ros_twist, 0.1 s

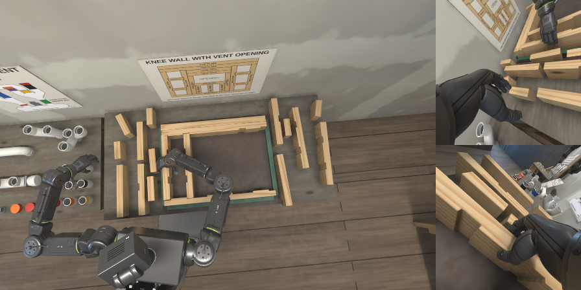R 436 87 86, -2 -6 -100, -25 97 -5, 32, tips 13 17 104, 18 62 105, 4 62 105, -10 62 102, -23 61 92. L 381 426 248, 0 0 -100, -88 48 -1, 49, tips 12 -9 105, 18 -70 106, 4 -70 105, -11 -70 102, -23 -71 91. Base. Camera 321 -240 1460, 20 3 -98, 12 -99 0

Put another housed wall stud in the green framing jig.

right_twist: {linear: {x: -0.008, y: 0.006, z: -0.001}, angular: {x: 0.09, y: 0.03, z: 0.04}}
right_gripper: {position: 0.017}
right_thumb: {thumb_x: 0.000, thumb_y: 0.000, thumb_z: 0.000}
right_index: {index_x: 0.000, index_y: 0.000, index_z: 0.000}
right_middle: {middle_x: 0.000, middle_y: 0.000, middle_z: 0.000}
right_ring: {ring_x: 0.000, ring_y: 0.000, ring_z: 0.000}
right_little: {little_x: 0.000, little_y: 0.000, little_z: 0.000}
left_twist: {linear: {x: 0.000, y: 0.000, z: 0.000}, angular: {x: 0.00, y: 0.00, z: 0.00}}
left_gripper: {position: 0.048}
left_thumb: {thumb_x: 0.000, thumb_y: 0.000, thumb_z: 0.000}
left_index: {index_x: 0.000, index_y: 0.000, index_z: 0.000}
left_middle: {middle_x: 0.000, middle_y: 0.000, middle_z: 0.000}
left_ring: {ring_x: 0.000, ring_y: 0.000, ring_z: 0.000}
left_little: {little_x: 0.000, little_y: 0.000, little_z: 0.000}
cmd_vel: {linear: {x: 0.000, y: 0.000}, angular: {z: 0.00}}
